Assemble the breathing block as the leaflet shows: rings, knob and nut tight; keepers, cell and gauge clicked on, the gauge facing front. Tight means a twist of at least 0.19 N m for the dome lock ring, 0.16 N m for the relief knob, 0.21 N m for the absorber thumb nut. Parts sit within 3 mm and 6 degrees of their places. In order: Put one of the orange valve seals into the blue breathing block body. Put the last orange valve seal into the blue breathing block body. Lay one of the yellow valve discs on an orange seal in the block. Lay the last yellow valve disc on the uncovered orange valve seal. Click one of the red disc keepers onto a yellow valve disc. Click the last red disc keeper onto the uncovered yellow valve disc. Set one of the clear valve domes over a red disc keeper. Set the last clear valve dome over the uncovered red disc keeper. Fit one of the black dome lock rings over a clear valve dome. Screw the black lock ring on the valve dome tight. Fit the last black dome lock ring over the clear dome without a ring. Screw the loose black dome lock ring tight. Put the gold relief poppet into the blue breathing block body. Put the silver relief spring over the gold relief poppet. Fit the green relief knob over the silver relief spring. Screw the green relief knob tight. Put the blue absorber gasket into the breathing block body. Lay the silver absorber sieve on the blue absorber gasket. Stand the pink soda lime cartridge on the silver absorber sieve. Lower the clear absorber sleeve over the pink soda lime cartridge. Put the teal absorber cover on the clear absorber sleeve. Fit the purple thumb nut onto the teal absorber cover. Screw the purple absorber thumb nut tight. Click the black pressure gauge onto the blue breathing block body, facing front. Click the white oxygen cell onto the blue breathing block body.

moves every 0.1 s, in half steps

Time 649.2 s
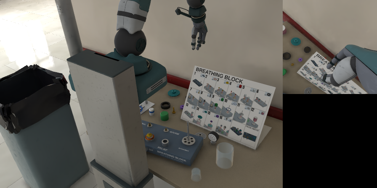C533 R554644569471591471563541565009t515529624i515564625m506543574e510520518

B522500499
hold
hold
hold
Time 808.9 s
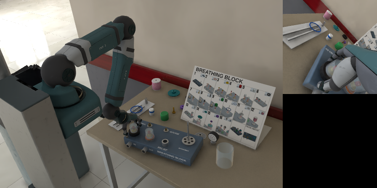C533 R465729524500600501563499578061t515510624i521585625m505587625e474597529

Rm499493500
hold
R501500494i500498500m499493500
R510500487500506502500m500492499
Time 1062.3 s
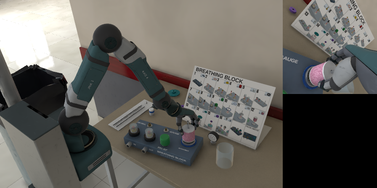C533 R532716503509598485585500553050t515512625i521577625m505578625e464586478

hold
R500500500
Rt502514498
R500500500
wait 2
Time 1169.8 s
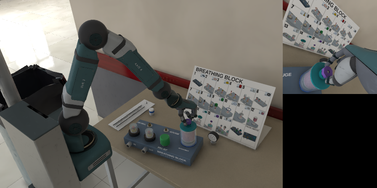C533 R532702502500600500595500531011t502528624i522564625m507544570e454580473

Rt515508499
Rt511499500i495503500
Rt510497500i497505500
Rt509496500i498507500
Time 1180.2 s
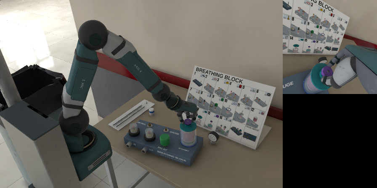C533 R532702502499599516600500508015t513525624i516566625m507545563e454580473

R500500498506508499500t507524493i504477492
R500498498t507527491i504474490
Rt508527491
hold
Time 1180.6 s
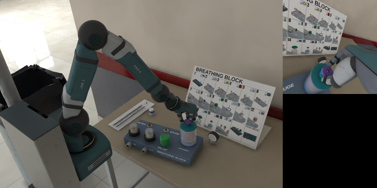C533 R532702501500598519600500505014t513526624i516566625m507545563e454580473

hold
R500500498
hold
Rt509529490i504472489
Rt509530489
R500498498502502500500t509530489i502471488
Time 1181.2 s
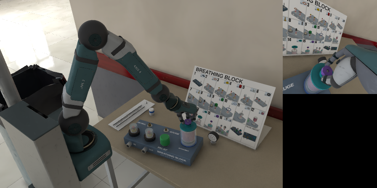C533 R532702501500598518600500505012t514527624i526563625m507545563e454580472

R502498500504506501500i495472487
R502500500506508501500t509530488i494472486
R501500494508510499500t510530488i499472487
R500500490510512500500t511531488i502473488
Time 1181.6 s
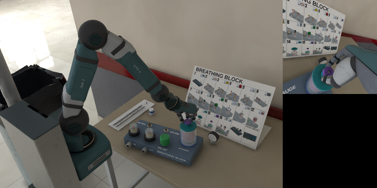C533 R532702502500598521600500501012t513527624i519564625m507545563e454580473

R499500492510514500500
R499500492510514500500
R500500488510514500500
R498502486508512499500t507529489i504474489
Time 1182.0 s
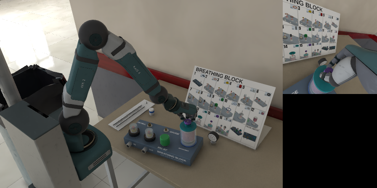C533 R532702503503596528600499492008t521530623i515563624m507545563e454580473

R494502485506508501500t497523491i505474489
R494500489504506501500t493519492i504474488
hold
R493502491502504502500
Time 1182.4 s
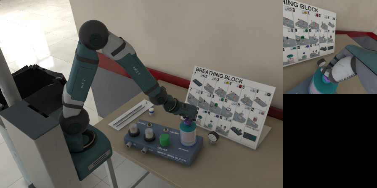C533 R534702502506594532599499487000t527548618i517555623m507545563e454580472

R489504492504504503500t493512495i505476488
R486500496504506501500t493506498i504478489
R486500496504506501500
R488500496504504501500t495506498i505476488
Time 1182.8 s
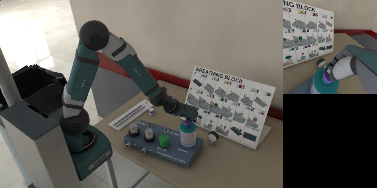C533 R534702501507593535599499483000t525555615i517554623m507545563e455580472

Rt494506498
Rt495507497i505475487
Rt494507497
R498498500500500500500i505474487
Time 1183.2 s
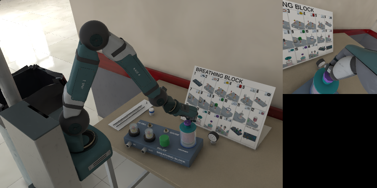C533 R534702501507593536598499482000t525555616i517553624m507545563e455580472

Rt494507496
Rt494509496i505475487
Rt494510495i505475486
Ri505474486
Rt494506497i505478489
R496498499t493500500i503484493
R498496498500502502500t492496502i502489495
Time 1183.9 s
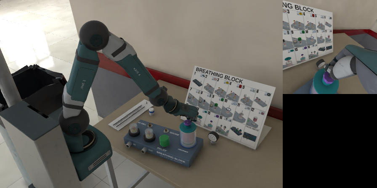C533 R534701501507593536598499482000t525554618i517551624m507545563e455580472

R500490498t492493503i502492497
R498484500t492494503i501493497
R496480499t492492503i500498499m500500503
R496478499498498500500t492484504i499509501m500499508
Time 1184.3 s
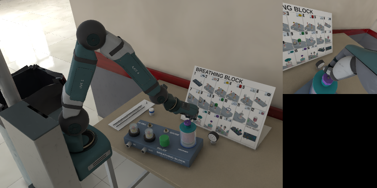C533 R534698501507593536598500481000t523549620i517550624m507545563e452579471

R498478500494494501500t492474505i498524502m500500508
R496480501490490502500t493482504i499513501m500500506
R496488501488486502500t497480501i499518500m499500505
R496494501486482502500t499485500i500512500
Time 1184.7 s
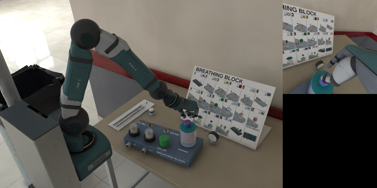C533 R533695501504595530599500488014t516527625i515568625m507544572e449577470

R497498504484478502500
R498498502482476501500i500505500m500500501
R498498502480474501500
R498498502480474501500
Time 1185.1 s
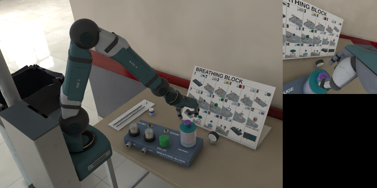C533 R532694501499599517600500506031t515515624i515579625m506544574e448577471

R498500502480474499500
R496500501480472497500
R496500501481472495500
R496498501481472495500
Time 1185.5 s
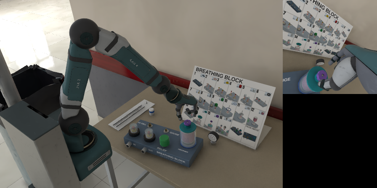C533 R532694500500600502597500526032t515514624i515579625m506544574e448577471

R496500501481472495500
R493500503481472493500
R495500503483472493500
R497500504483472491500
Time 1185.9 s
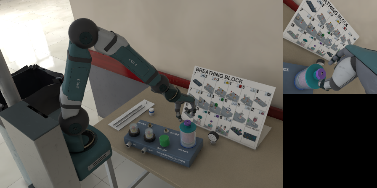C533 R531694500506599489589500546032t515514624i515579625m506544574e447577471

R497500504483472489500
R497500504483474489500
R497500504485476490500
R497502504487480490500
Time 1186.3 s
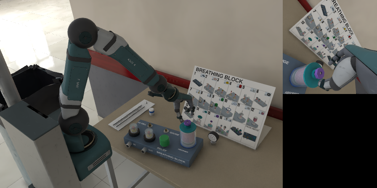C533 R531694500517596479578500562032t515514624i515579625m506544574e446577472

R496502501489484492500
R498500502493488495500
R500500502497494495500
R500500500498498498500
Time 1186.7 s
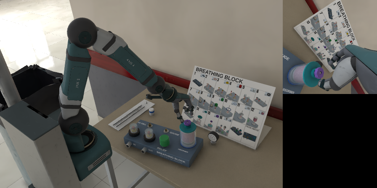C533 R531694501523594476572500569032t515514624i515579625m506544574e446577472

hold
hold
R500502500500498500500
R500504500496494497500
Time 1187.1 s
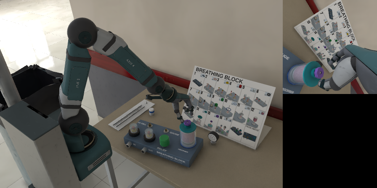C533 R531695501524594475571500570032t515514624i515579625m506544574e446577472

R498508500493490495500t500503500i500498500
R498510500493490493500t500508499i500493499m500500499
R498512500495492493500t500503500i500498500m501500500
R500512500497494495500t500509499i500492499m500500498
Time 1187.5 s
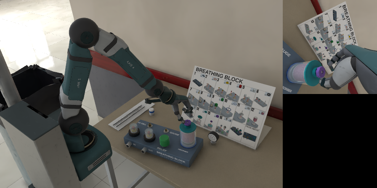C533 R531697500530591473567500575025t515519624i515575625m506544574e447577472

R500512500496496497500t500501500i500499500m500500501
R500512498498496498500t500507499i500493499m500500498
R500512498498496498500t500497501i500503501m500500501
R500512500498498498500
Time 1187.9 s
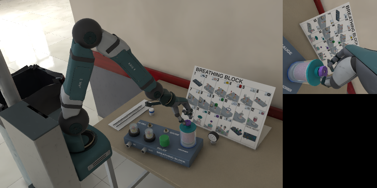C533 R531699500533590472565500576020t515522624i515572625m506544573e450578473

R500512500
R500512500
R500510500t500499500
R500508500
